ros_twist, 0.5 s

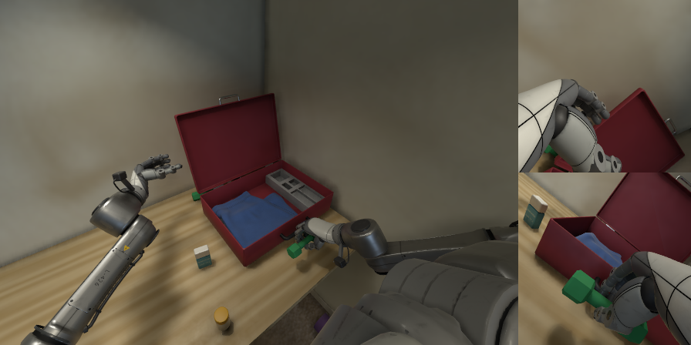R 361 -484 893, 24 1 -97, 97 2 24, 14, tips 17 43 133, 24 73 135, 6 73 135, -12 73 131. L 743 -234 1146, 11 -99 -2, -99 -11 11, 59, tips 12 -13 134, 25 -88 135, 6 -89 136, -11 -89 131. Base. Head -41 36. Camera 120 -62 1526, 61 -54 -58, -66 -75 0

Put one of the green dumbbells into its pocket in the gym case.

right_twist: {linear: {x: 0.038, y: -0.014, z: 0.081}, angular: {x: -0.03, y: -0.02, z: -0.28}}
right_gripper: {position: 0.000}
right_thumb: {thumb_x: -0.002, thumb_y: 0.000, thumb_z: 0.000}
right_index: {index_x: 0.000, index_y: 0.000, index_z: 0.000}
right_middle: {middle_x: 0.000, middle_y: 0.000, middle_z: 0.000}
right_ring: {ring_x: 0.000, ring_y: 0.000, ring_z: 0.000}
left_twist: {linear: {x: 0.000, y: 0.000, z: 0.000}, angular: {x: 0.00, y: 0.00, z: 0.00}}
left_gripper: {position: 0.059}
left_thumb: {thumb_x: 0.000, thumb_y: 0.000, thumb_z: 0.000}
left_index: {index_x: 0.000, index_y: 0.000, index_z: 0.000}
left_middle: {middle_x: 0.000, middle_y: 0.000, middle_z: 0.000}
left_ring: {ring_x: 0.000, ring_y: 0.000, ring_z: 0.000}
cmd_vel: {linear: {x: 0.000, y: 0.000}, angular: {z: 0.000}}
head: {pan: 0.00, tilt: 0.00}
